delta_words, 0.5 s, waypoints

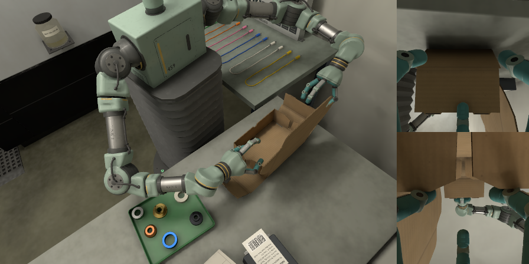R 115 762 458, 73 29 62, -44 -50 75, 73, tips 0 -45 147, 39 22 147, -38 22 146. L 384 769 679, -53 72 -45, 84 35 -42, 96, tips 0 56 146, 49 -28 147, -48 -28 147. Base. Camera 869, -9 80 59, 99 12 0

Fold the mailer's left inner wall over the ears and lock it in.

R down 9 near 1 tipaway 0 open 9t500491500i506497501m500500500 L left 6 down 4 near 7 open 1t500500500i500499500m500500500 B500500500
